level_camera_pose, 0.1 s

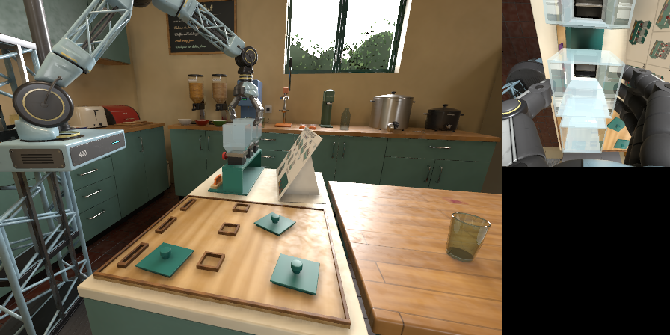R -26 91 1113, 0 100 0, 97 0 -24, 90, tips 0 -59 176, 30 54 178, 0 54 178, -30 54 178. Base. Camera 394, 0 28 96, 100 -1 0
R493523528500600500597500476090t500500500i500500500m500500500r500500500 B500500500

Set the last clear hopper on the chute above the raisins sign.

R493524528500600500597500476075t500529497i500483499m500483499r500483499
